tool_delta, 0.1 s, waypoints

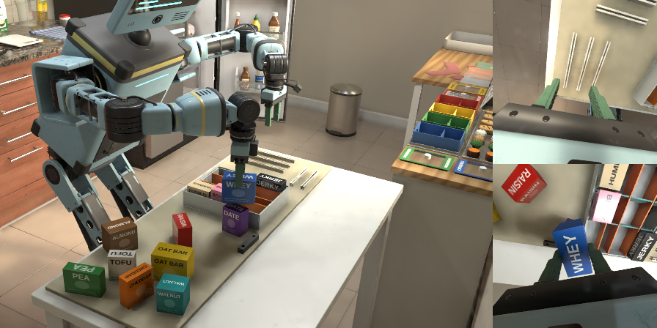R 16 696 1367, 0 100 0, 9 0 100, 48. L 128 708 1864, 0 100 0, -48 0 -88, 56. Base. Camera 876, 2 43 90, 100 -5 0

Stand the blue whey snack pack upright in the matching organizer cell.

R481536504500500533488 L500501500499500500500 B499500500
